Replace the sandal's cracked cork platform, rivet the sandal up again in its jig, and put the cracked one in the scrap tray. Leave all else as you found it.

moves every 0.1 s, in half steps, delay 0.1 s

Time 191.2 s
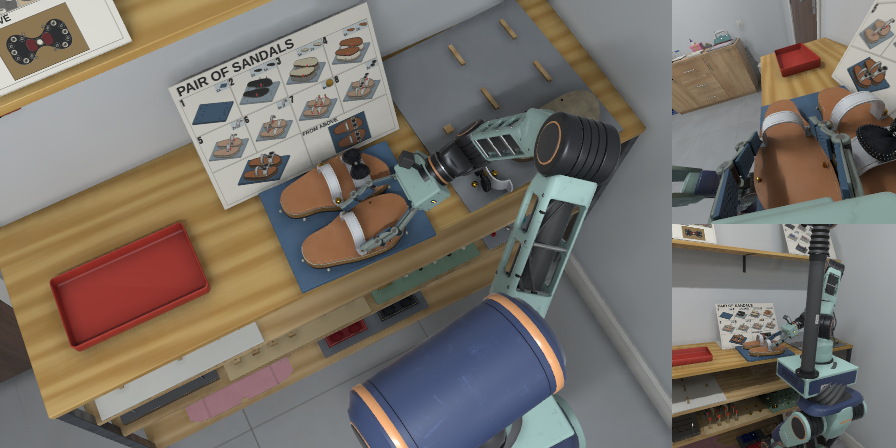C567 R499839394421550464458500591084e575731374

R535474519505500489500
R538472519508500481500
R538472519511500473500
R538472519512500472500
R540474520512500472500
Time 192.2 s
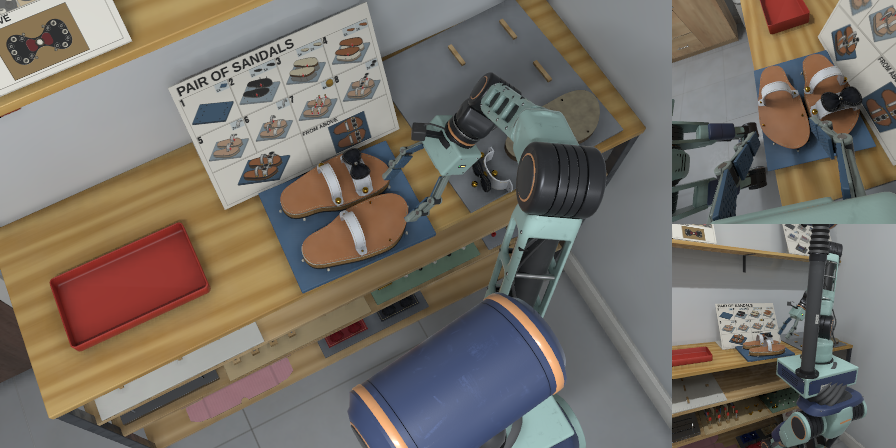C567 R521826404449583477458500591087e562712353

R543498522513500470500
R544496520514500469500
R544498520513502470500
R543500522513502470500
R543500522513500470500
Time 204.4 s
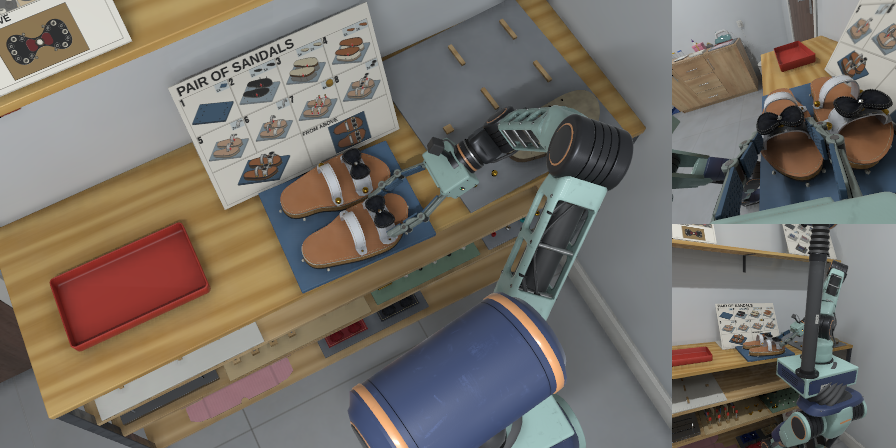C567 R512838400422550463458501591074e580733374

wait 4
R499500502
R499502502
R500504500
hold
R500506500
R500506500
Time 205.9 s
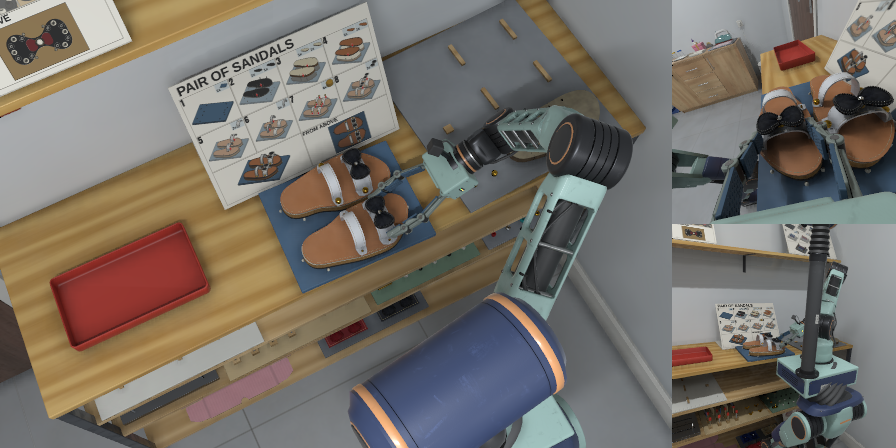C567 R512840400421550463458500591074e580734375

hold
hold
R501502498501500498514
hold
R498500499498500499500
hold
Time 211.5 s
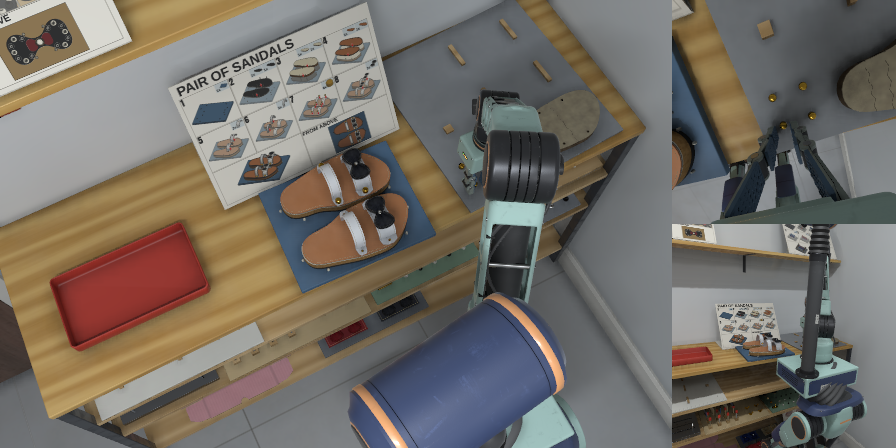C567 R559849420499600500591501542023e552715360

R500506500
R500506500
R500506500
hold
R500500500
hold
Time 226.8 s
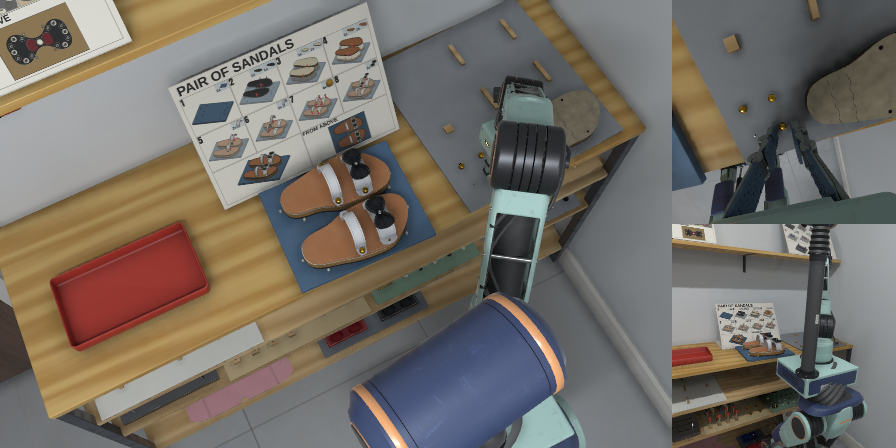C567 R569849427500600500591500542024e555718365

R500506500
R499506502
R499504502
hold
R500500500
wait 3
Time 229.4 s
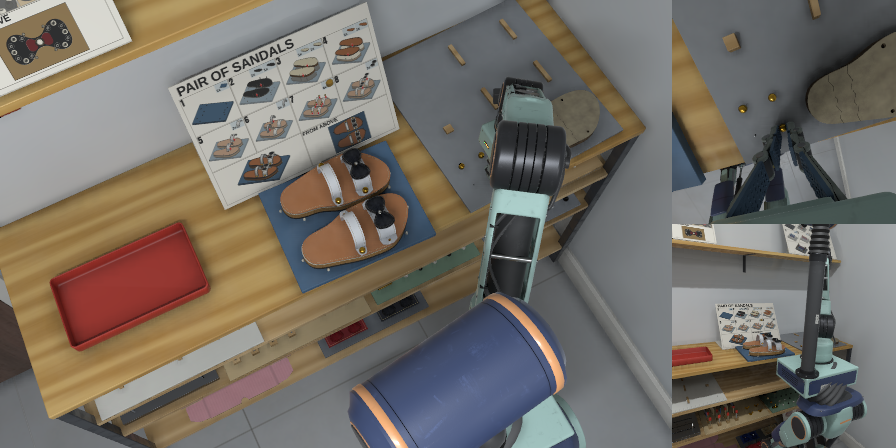C567 R569849426500600500591500542012e555718365

R500500500
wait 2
R500486500
R498470496500502500500
R487460484
R477460470499500502500
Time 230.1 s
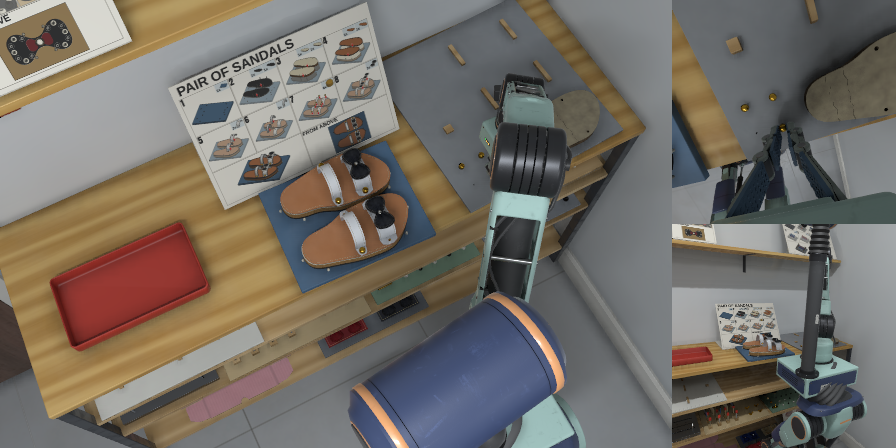C567 R569845426500600500591500542012e555717362

R469464460
R463472458
R456480455
R452486453
R453488451
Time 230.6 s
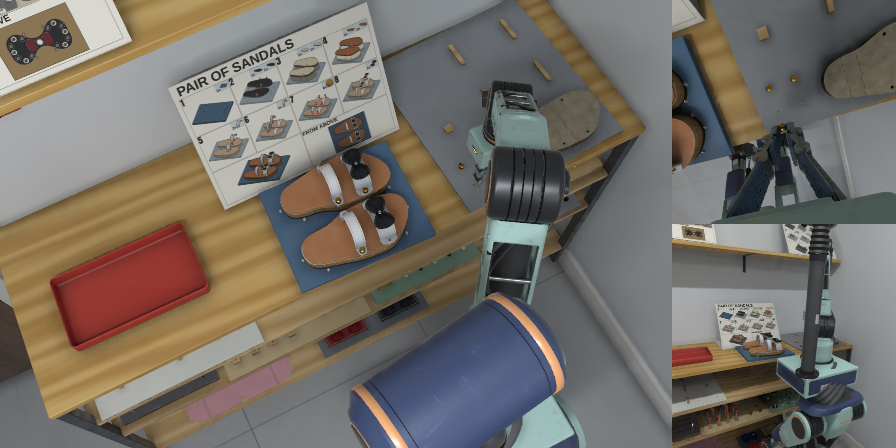C567 R560837416499600500591501542012e551710350

R454490450
R455490452
R453490456
R451492455
R450492456
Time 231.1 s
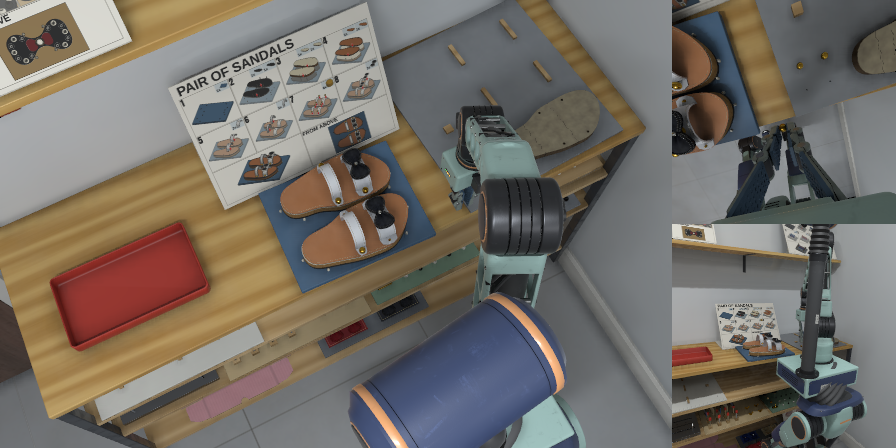C567 R547834403499600500591501542012e548705337

R448496460
R447500464
R443504466
R440502467
R442502468
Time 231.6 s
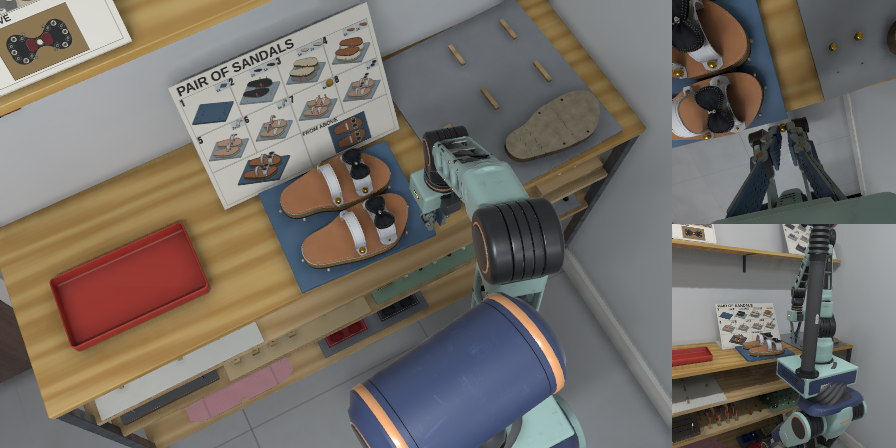C567 R533833392499600500591501542012e546704329

R444504472
R441508477
R442512482
R458516491
R475518498
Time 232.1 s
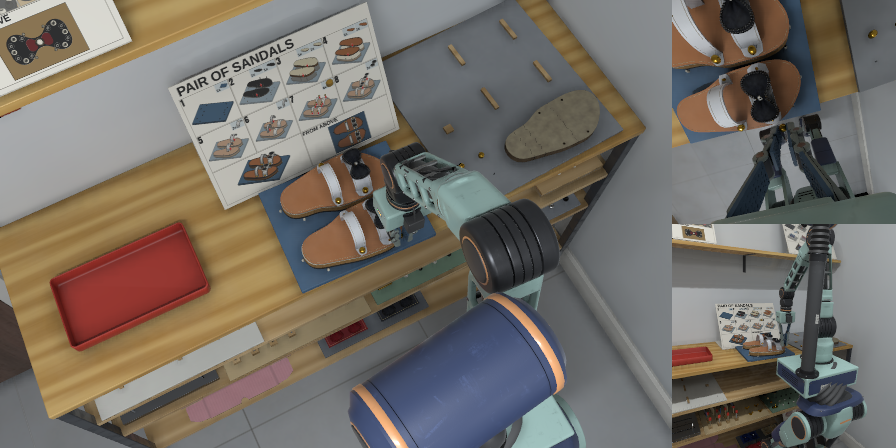C567 R516835385500600500591500542012e543704328

R490512500
R497504501
hold
hold
R501502503
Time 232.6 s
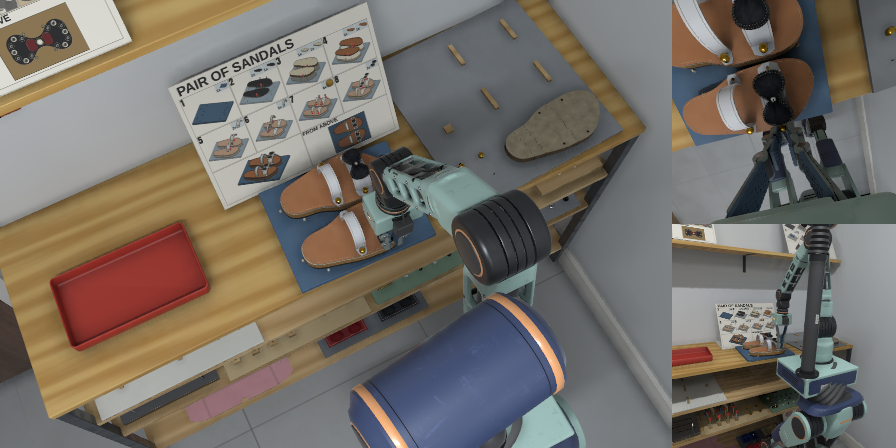C567 R513837385499600499591501542012e541704331

R501504503
R499506504
R499504504
R499502504
hold
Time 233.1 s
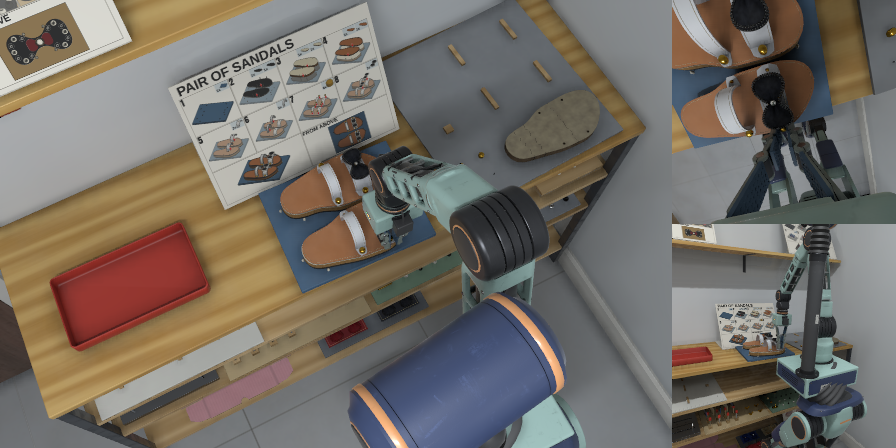C567 R513838386499600499591501542012e541705332

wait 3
R502502501
hold
R503502499
hold
R501502498
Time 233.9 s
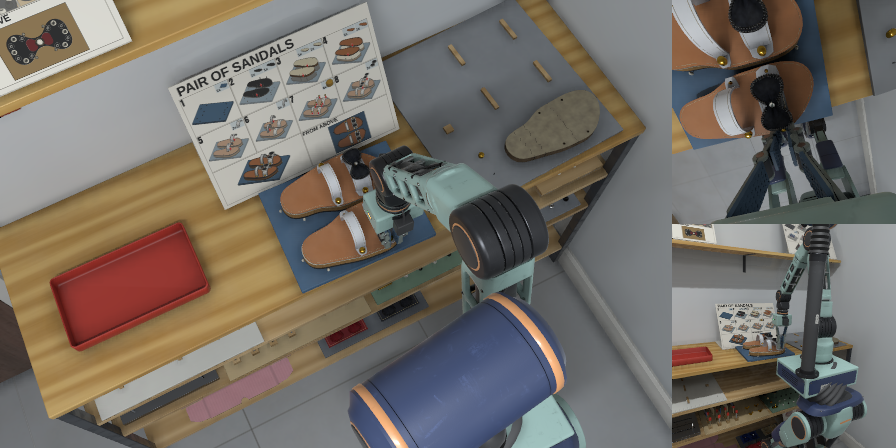C567 R513839386499600499591501542012e541705333

R500504500
hold
R499504502
hold
R499504502
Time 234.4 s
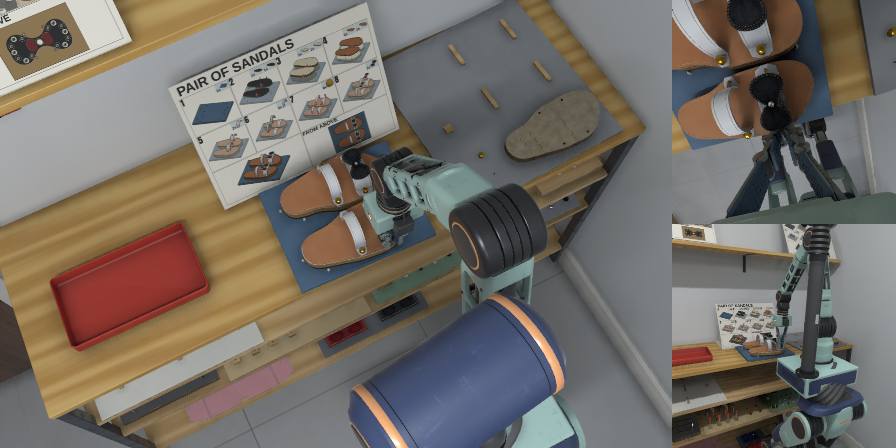C567 R513839386499600499591501542012e541705333

R500506500
hold
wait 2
R500502500
R500508500
R499514502
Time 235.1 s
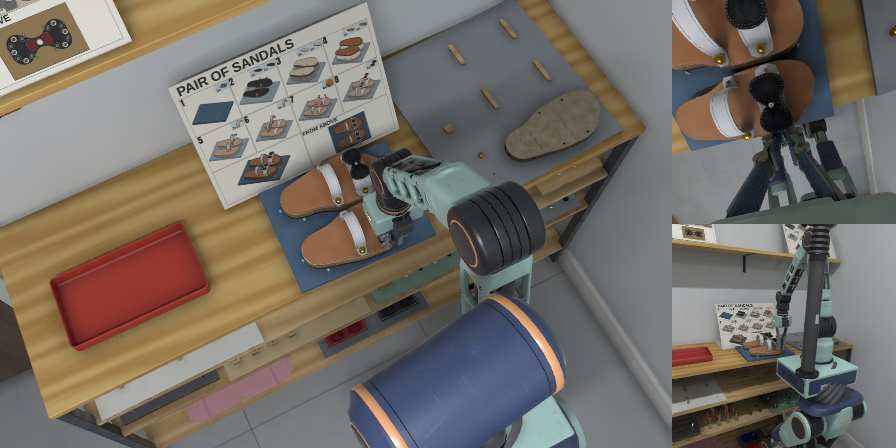C567 R513840386499600499591501542012e540705334

R499516502
R499514502
hold
hold
R499512502
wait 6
R500500500
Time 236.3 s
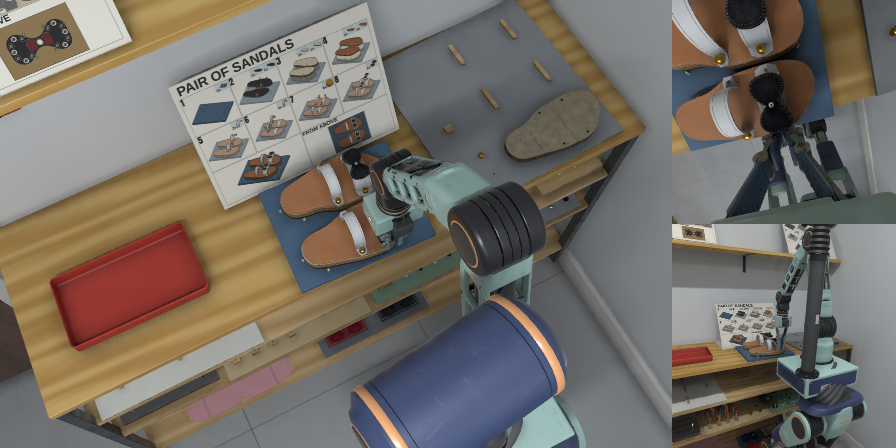C567 R513840386499600500591501542012e540705334

R500500500500500500515
R500502500500500500512
hold
hold
hold
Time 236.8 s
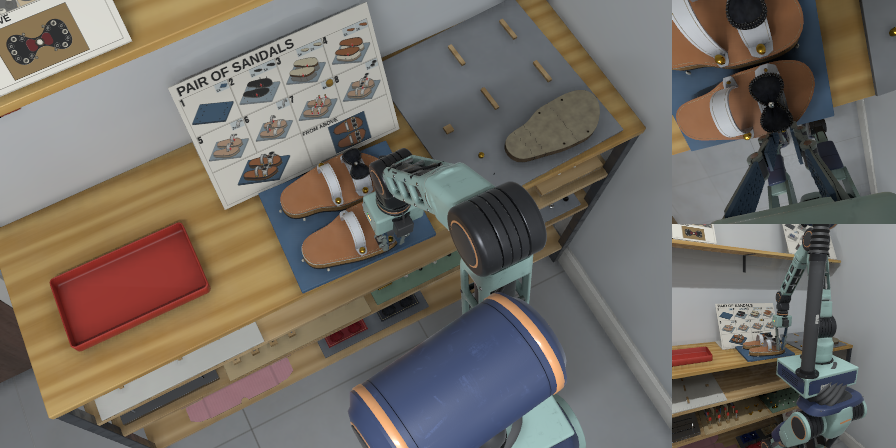C567 R513840386499600500591501542023e540705334

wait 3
R503486495
R507472493
R526466498
R548470508
R559478523
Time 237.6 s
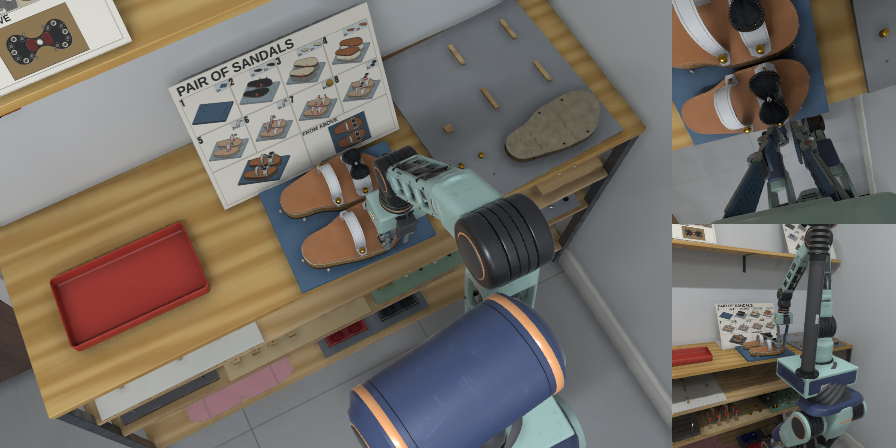C567 R516835385499600500591501542024e543704329

R559488538
R555494547
R553498550
R546498553
R541498557
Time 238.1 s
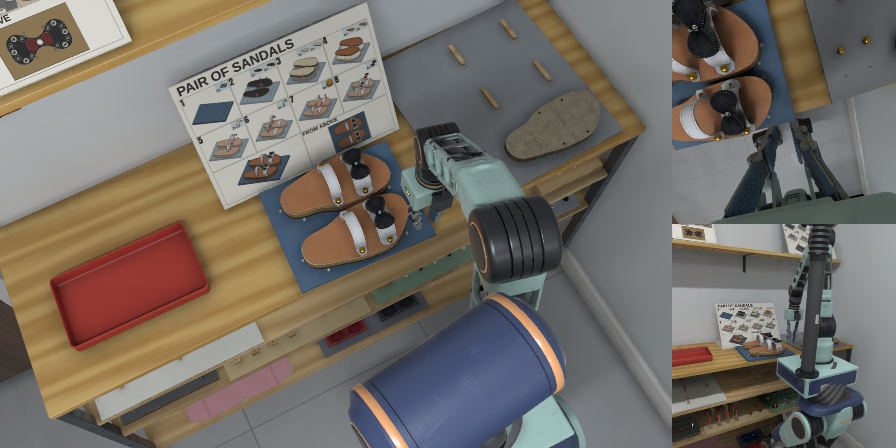C567 R531832395498600499591502542024e545704331

R539502560
R537504559
R536506561
R537508564
R536506561
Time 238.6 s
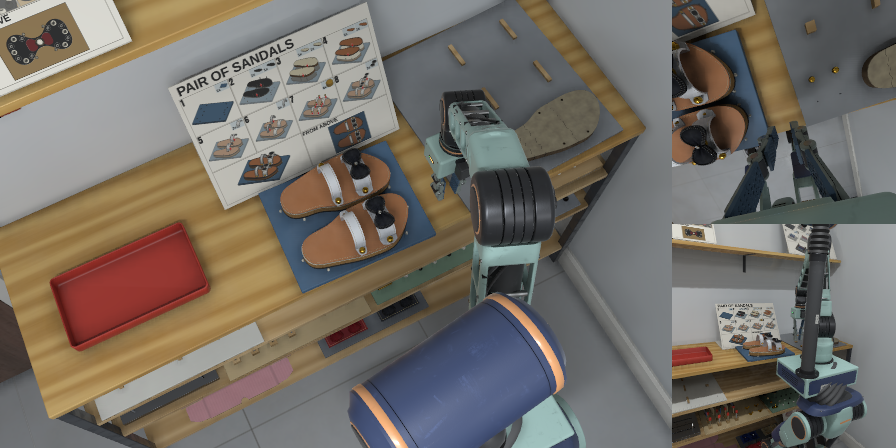C567 R542832411499600499591502542024e546707344

R539504560
R537508559
R537516559
R534522560
R534526560
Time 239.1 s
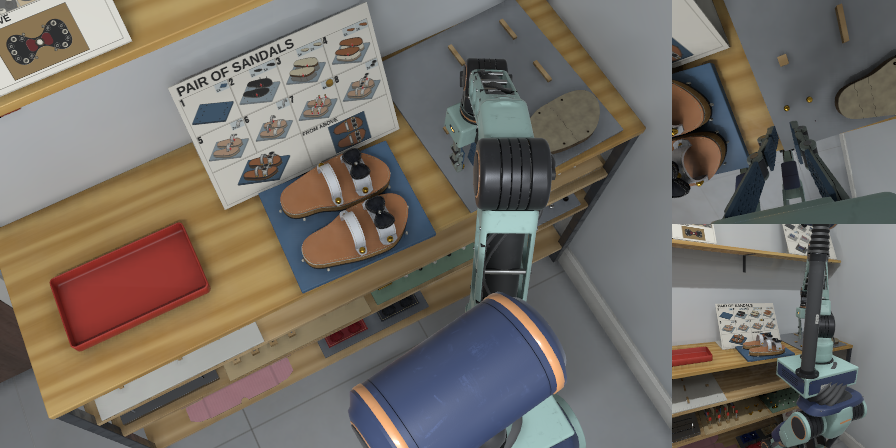C567 R552835428499600499591502542024e548714357

R533534551
R532538539
R525538524
R518534512
R507518505
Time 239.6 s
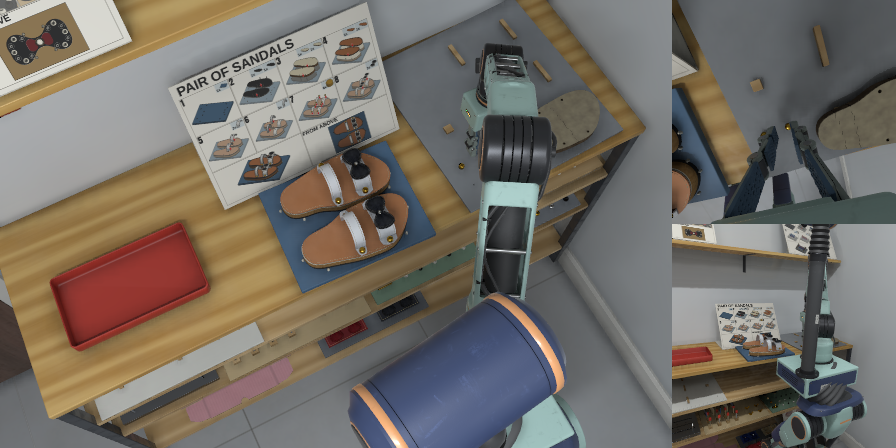C567 R561844440499600499591502542024e552722370

R502504501
hold
hold
R498502499501500498503
R498506499
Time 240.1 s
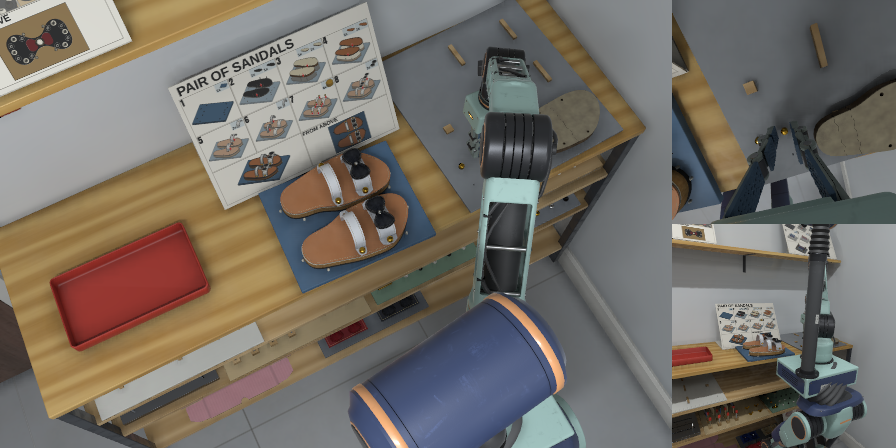C567 R562846440499600500591501542024e553724372

R500510500500500500496
R500512500
R498512499
R498510499
R497508501
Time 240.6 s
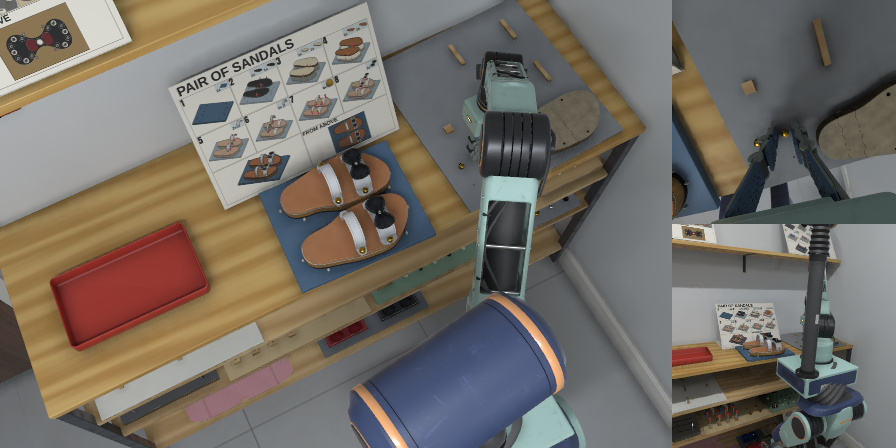C567 R562849440499600500591501542023e552724373

R499506502
hold
R500500500
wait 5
R502500501500500500484
R503500502
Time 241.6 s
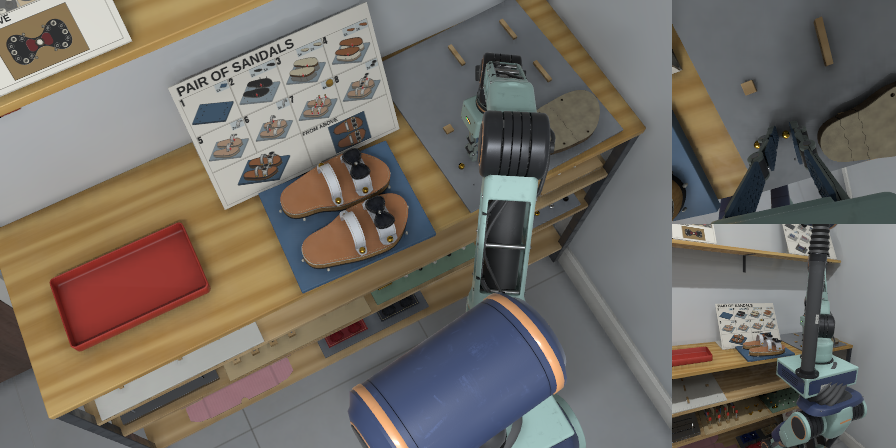C567 R562850440499600500591501542023e552725373

hold
hold
hold
R502498501
R502494501
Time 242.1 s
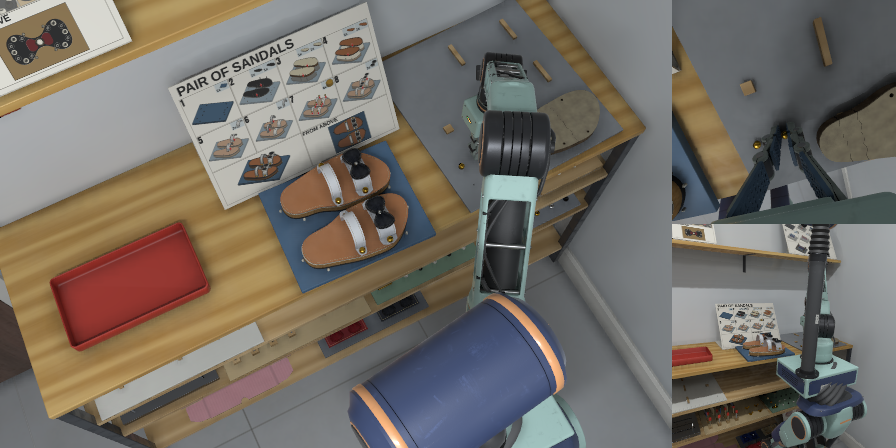C567 R562850440499600500591501542012e552725373

R501492503
R499490504
R499492504
R498496499
hold
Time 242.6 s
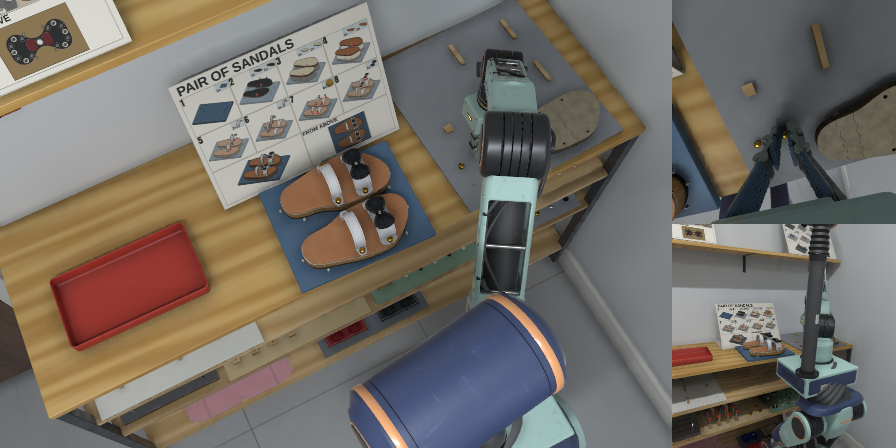C567 R562848441499600500591501542012e552724373

hold
hold
R501488498
R502472497
R491462489
R474458482
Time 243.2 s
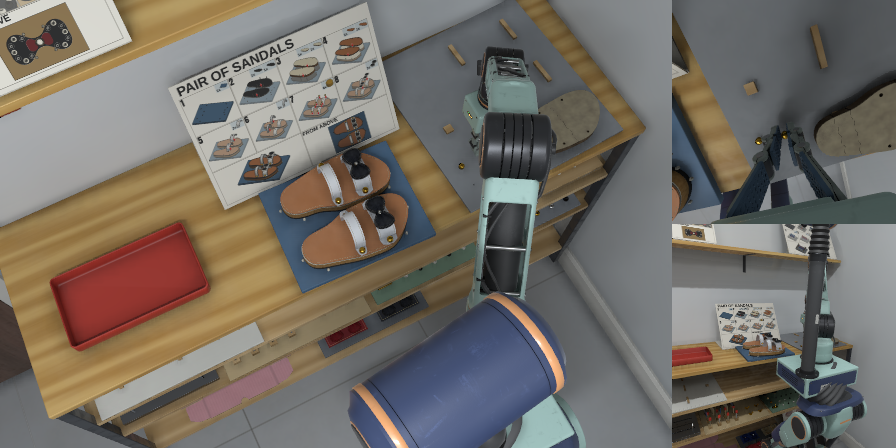C567 R562845441499600500591501542012e552723371

R461456479
R460458477
R455466477
R449478475
R446484476
